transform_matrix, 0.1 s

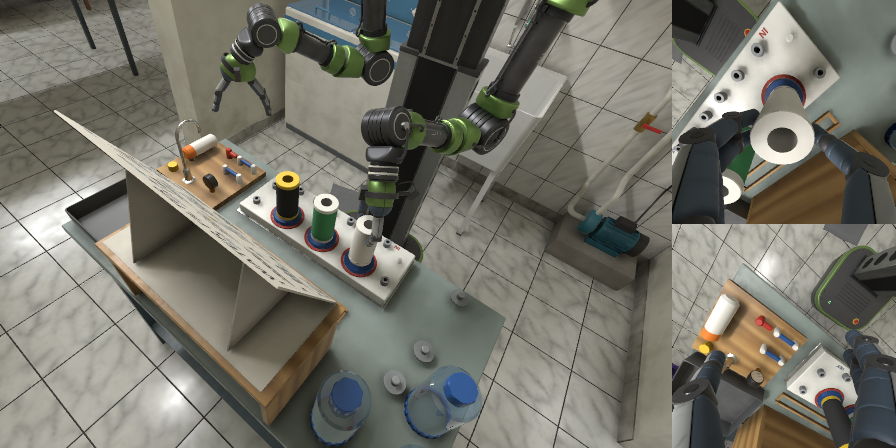R 319 -420 202, 0 0 -100, -61 79 0, 126, tips 0 -75 145, 12 74 146, -12 74 146. L 481 84 174, 0 0 -100, 82 57 0, 50, tips 0 33 145, 12 -34 147, -12 -33 146. Base. Camera 971 207 750, -60 -25 -76, -51 85 12
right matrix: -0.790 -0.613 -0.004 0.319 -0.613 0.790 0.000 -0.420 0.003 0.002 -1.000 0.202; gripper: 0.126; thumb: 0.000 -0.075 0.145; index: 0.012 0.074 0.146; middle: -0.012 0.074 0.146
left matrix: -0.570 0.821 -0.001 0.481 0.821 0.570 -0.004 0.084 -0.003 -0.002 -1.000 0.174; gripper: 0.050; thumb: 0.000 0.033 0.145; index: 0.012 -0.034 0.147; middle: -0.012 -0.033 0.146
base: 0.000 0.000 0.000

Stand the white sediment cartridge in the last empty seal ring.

right matrix: -0.790 -0.613 -0.003 0.319 -0.613 0.790 0.000 -0.420 0.003 0.002 -1.000 0.202
left matrix: -0.571 0.821 0.000 0.481 0.821 0.571 -0.004 0.084 -0.004 -0.002 -1.000 0.164; gripper: 0.035; thumb: 0.000 0.011 0.138; index: 0.012 -0.014 0.142; middle: -0.012 -0.014 0.141
